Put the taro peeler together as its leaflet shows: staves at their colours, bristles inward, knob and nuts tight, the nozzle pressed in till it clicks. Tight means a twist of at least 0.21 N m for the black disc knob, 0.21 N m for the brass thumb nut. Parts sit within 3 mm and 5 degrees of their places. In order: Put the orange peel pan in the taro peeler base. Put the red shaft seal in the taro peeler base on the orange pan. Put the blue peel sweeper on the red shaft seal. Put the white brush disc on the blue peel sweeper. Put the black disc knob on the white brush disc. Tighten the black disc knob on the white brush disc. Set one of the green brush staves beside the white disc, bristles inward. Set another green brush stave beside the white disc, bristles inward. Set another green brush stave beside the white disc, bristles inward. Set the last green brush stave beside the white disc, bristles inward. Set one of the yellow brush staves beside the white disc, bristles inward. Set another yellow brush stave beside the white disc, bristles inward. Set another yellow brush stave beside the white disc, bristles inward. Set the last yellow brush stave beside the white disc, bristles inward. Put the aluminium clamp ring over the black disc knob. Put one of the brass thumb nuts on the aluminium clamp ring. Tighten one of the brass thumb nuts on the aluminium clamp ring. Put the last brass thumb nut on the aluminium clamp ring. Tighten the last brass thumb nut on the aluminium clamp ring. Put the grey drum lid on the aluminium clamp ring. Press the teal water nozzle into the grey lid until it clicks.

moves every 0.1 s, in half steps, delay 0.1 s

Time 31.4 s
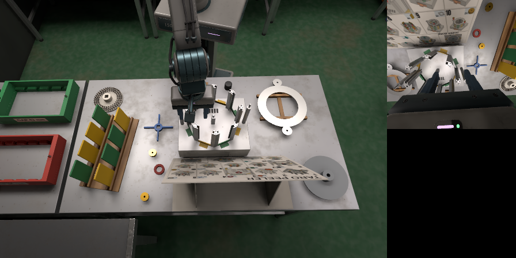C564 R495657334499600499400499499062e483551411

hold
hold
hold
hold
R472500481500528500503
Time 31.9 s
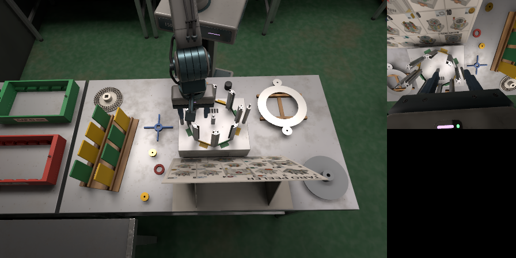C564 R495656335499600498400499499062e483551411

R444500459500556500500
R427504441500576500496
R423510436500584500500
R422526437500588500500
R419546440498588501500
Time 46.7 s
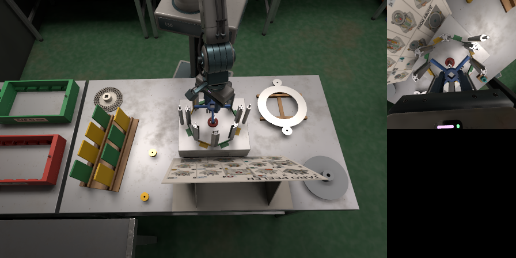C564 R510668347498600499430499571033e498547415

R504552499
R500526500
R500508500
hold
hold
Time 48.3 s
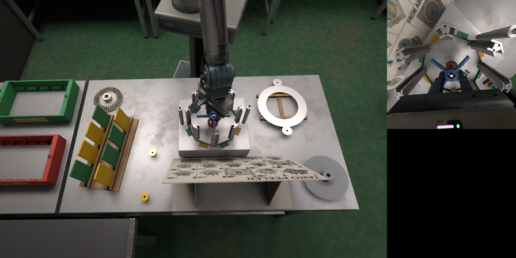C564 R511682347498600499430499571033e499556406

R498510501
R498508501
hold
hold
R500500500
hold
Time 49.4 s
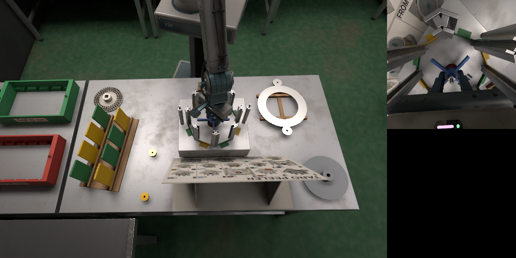C564 R511690347498600499430499571033e500560403

R500508500
R500502500500500500517
hold
hold
hold
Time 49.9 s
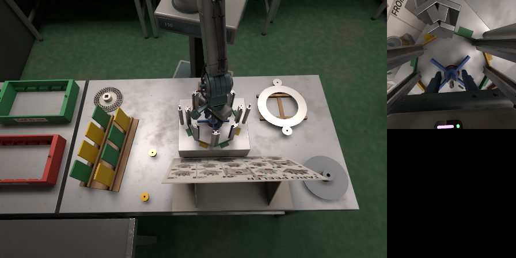C564 R511692347498600499430499571050e501562401

hold
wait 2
R500462500
R498424501
R491388505
R481380511
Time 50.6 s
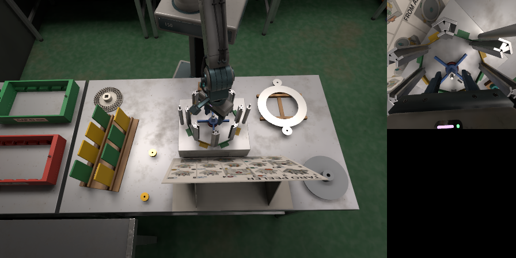C564 R511682347498600499430500571050e500557405

R455384517
R425404523500500500504
R397438532
R380470538502498499500
R371494543
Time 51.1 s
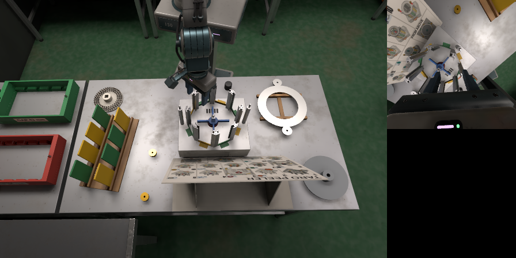C564 R493658353498600498430500571054e492542422

R370508546
R370520547
R372528545
R373536542500498500500
R377540541
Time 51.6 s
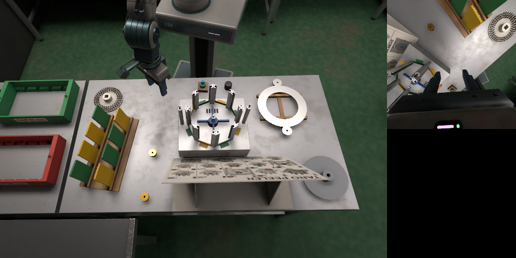C564 R460662365499600499429500571054e477540427

R383548541
R387554539e427530493
R389556539e423536494
R388554537e424538496
R390554538e425542498
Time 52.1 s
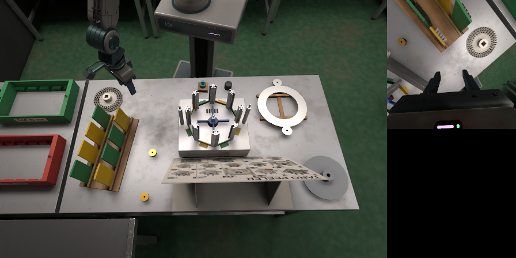C564 R430675375499600499429500570054e459546426

R393556539501498502500
R393560539
R399560537
R422554531
R450542520
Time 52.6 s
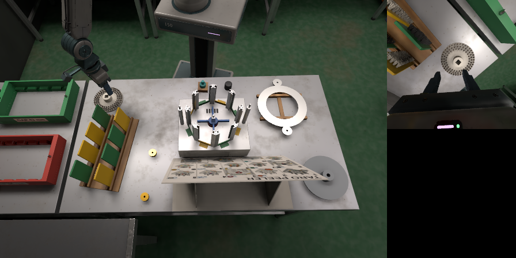C564 R403690385499600500428500569054e439559426

R476522511
R492508503
hold
hold
R504532501
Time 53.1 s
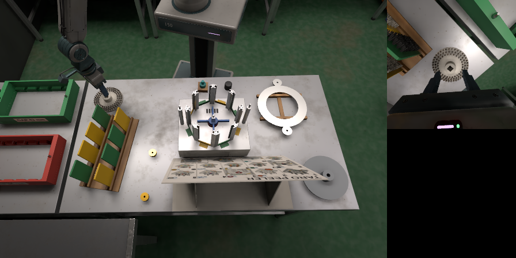C564 R398695387499600499428499569054e434564426

R509564501
R509574501
R506558498
R504532499
R502512499
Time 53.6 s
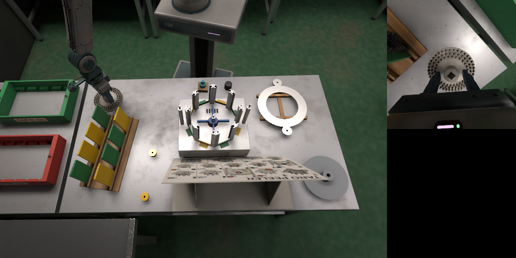C564 R399708387499600500428499569054e430572422

R497502499
R498500501498500501460
R500500500500500500460
R502500499500500500460
R500500500500500500490
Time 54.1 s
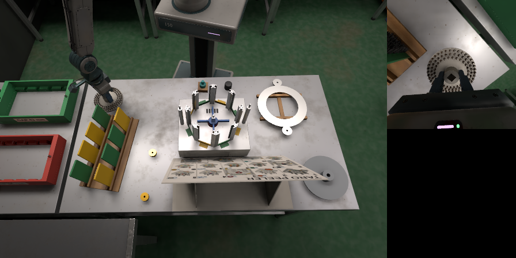C564 R399709387498600499428499569035e430573421

R500500500500500500490
R500498500500500500490
hold
hold
R500500500
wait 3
R504460499
R511422494
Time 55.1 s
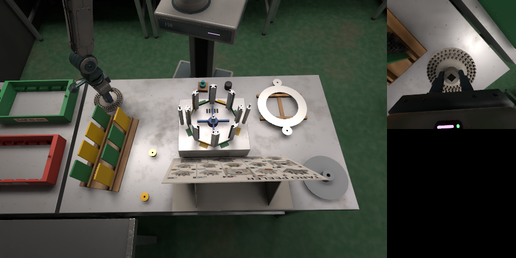C564 R399709387498600499428500569035e430573421

R531396486
R553394481
R571396474
R585400471
R598412466
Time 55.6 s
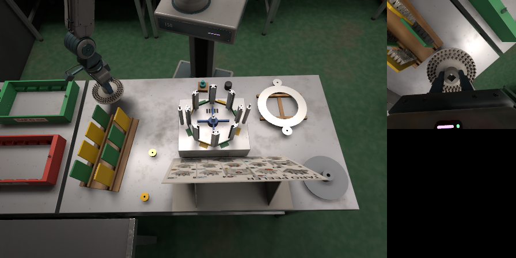C564 R409685383498600499428499570035e443555426

R604422460
R607432461
R608438465
R611444466
R617448464
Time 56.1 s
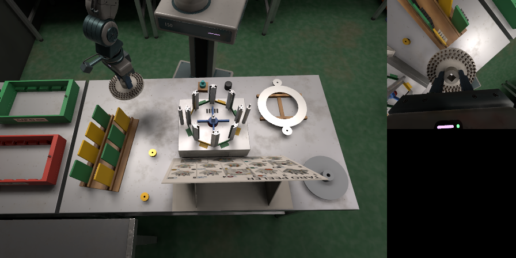C564 R436666374498600499428499569035e464542429

R620454462
R623458463
R622466460
R623472457e540498494
R622480455
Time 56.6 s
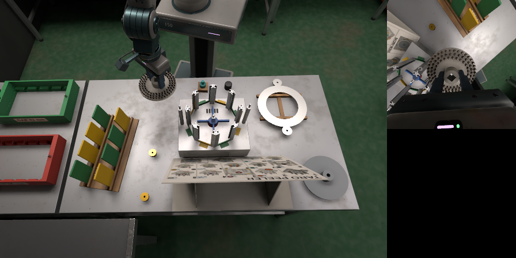C564 R467654364498600499428499570035e480537431

R620488456
R622504460
R620520460
R607544465
R588566468
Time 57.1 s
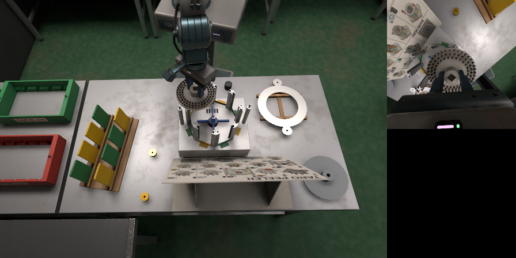C564 R498653353498600499428499570035e491540424

R556582477
R527584488
R507570495
R499550498
R497526499
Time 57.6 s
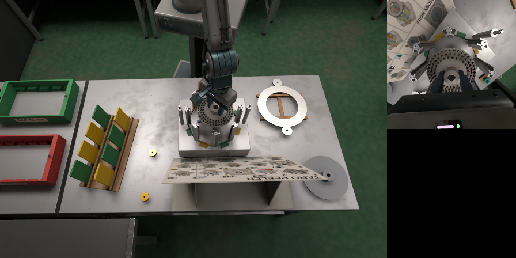C564 R512672348498600499428499569035e498551411

hold
hold
hold
R498500501
hold
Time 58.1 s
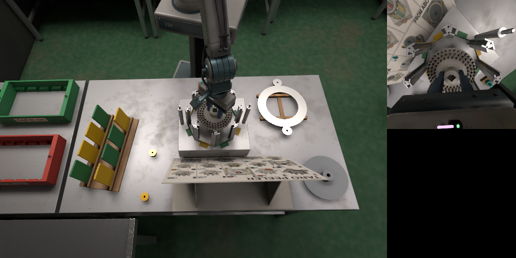C564 R511676347498600499428500569035e498553409

R496502499
R496504499
R497508499
R500510500
R500512500
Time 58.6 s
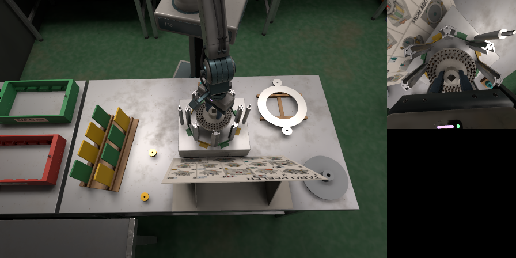C564 R511677347498600499428499569035e498553409

R500512500
R500510500
R500508500
R498508501
R498510501
